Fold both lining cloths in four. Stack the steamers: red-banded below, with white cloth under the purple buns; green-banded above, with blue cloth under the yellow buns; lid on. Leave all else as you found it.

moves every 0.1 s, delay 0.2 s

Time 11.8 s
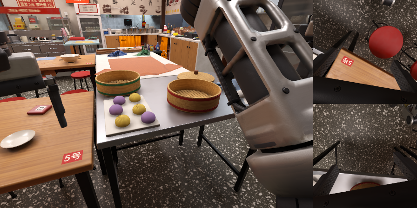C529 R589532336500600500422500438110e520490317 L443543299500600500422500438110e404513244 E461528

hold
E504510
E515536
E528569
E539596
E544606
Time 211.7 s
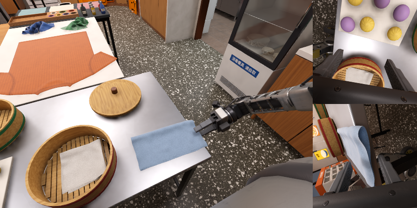C549 R541635330414541469538591514053e597555305 L384583268500600500458501591085e374523197 E476548

R500500500500500500464
hold
hold
hold
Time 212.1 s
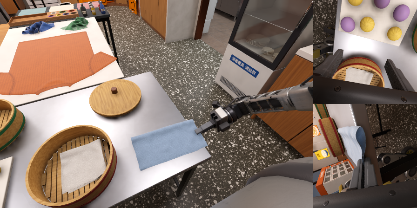C549 R540635330414540469538592514003e597555306 L384583268500600500458501591085e374523197 E476548

hold
hold
R504500501501500497500
R506498502502500495500
R509495503502500493500
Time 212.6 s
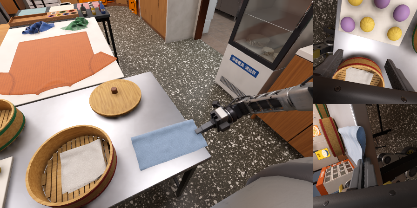C549 R541635330414540469538592514003e597555306 L384583268500600500458501591085e374523197 E476548

R510492503502500493500
R512489504503500492500
R513488504503500492500
R512488505503500491500
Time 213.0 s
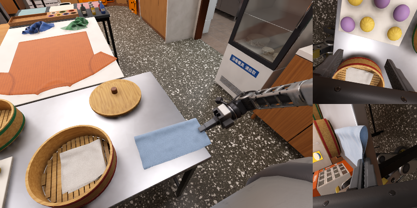C549 R544632331418550471547587517002e600550304 L384583268500600500458501591085e374523197 E476548

R512488505504500490500
R512487505504500490500
R512487504504500490500
R511487504504500490500
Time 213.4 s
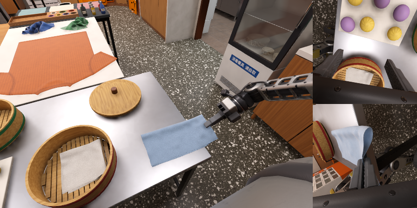C549 R550627333426562474558578521002e606542301 L384583268500600500458501591085e374523197 E476548

R511487504503500490500
R511487504503500489500
R511486504504500489500
R510485504504500490500
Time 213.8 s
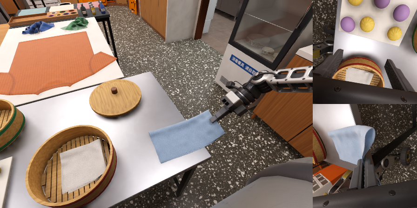C549 R555621335437574478570567525002e611536296 L384583268500600500458501591085e374523197 E476548

R510485504503499490500
R509486504503499490500
R508487503503500491500
R507490502502500493500
